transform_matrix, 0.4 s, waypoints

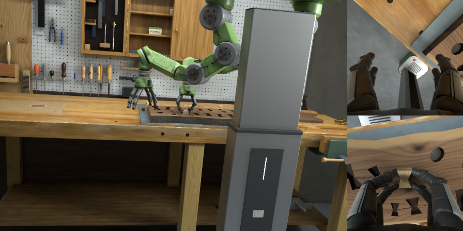R 452 230 936, 0 0 -100, 9 100 0, 25, tips 18 -21 146, 18 20 146, -18 21 146, -18 -23 146. L 310 480 982, 0 0 -100, 65 -76 0, 126, tips 18 74 147, 18 -74 147, -18 -74 147, -18 74 147. Base. Camera -1384 562 1315, 97 -14 -22, -13 -99 8
right matrix: -0.996 0.087 -0.002 0.452 0.087 0.996 0.000 0.230 0.002 0.000 -1.000 0.936; gripper: 0.025; thumb: 0.018 -0.021 0.146; index: 0.018 0.020 0.146; middle: -0.018 0.021 0.146; ring: -0.018 -0.023 0.146
left matrix: 0.757 0.654 -0.004 0.310 0.654 -0.757 -0.002 0.480 -0.004 -0.001 -1.000 0.982; gripper: 0.126; thumb: 0.018 0.074 0.147; index: 0.018 -0.074 0.147; middle: -0.018 -0.074 0.147; ring: -0.018 0.074 0.147
base: 0.000 0.000 0.000

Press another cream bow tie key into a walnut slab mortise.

right matrix: -0.996 0.087 -0.004 0.451 0.087 0.996 -0.001 0.230 0.004 -0.002 -1.000 0.934; gripper: 0.041; thumb: 0.018 -0.027 0.146; index: 0.018 0.030 0.146; middle: -0.018 0.030 0.146; ring: -0.018 -0.030 0.146
left matrix: 0.757 0.654 -0.005 0.310 0.654 -0.757 -0.001 0.480 -0.005 -0.002 -1.000 0.982
